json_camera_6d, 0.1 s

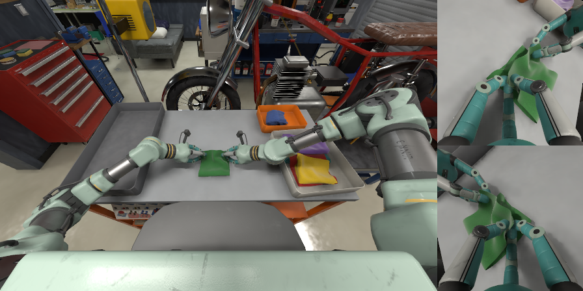R 33 46 684, -71 9 70, 70 12 70, 0, tips 0 -10 148, 7 6 149, -2 5 146. L -76 43 686, 72 12 68, 69 -10 -72, 0, tips 0 9 149, 5 -6 148, -4 -6 148. Base. Head 0 52. Camera 1488, 0 -61 -79
{"right": {"position": [0.033, 0.046, 0.684], "rotation": [0.019, -0.988, 0.153, 0.702, 0.122, 0.702], "gripper": 0.000, "thumb": [0.000, -0.010, 0.148], "index": [0.007, 0.006, 0.149], "middle": [-0.002, 0.005, 0.146]}, "left": {"position": [-0.076, 0.043, 0.686], "rotation": [0.021, -0.988, 0.153, 0.689, -0.096, -0.718], "gripper": 0.000, "thumb": [0.000, 0.009, 0.149], "index": [0.005, -0.006, 0.148], "middle": [-0.004, -0.006, 0.148]}, "base": [0.000, 0.000, 0.000], "head": [0.000, 0.907]}

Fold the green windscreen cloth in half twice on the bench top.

{"right": {"position": [0.034, 0.046, 0.688], "rotation": [0.038, -0.983, 0.179, 0.716, 0.151, 0.682], "gripper": 0.010, "thumb": [0.000, 0.010, 0.138], "index": [-0.013, -0.007, 0.134], "middle": [0.013, -0.008, 0.134]}, "left": {"position": [-0.077, 0.042, 0.693], "rotation": [0.033, -0.983, 0.180, 0.691, -0.108, -0.714], "gripper": 0.011, "thumb": [0.000, -0.009, 0.139], "index": [-0.013, 0.007, 0.134], "middle": [0.014, 0.009, 0.135]}, "base": [0.000, 0.000, 0.000], "head": [-0.001, 0.907]}
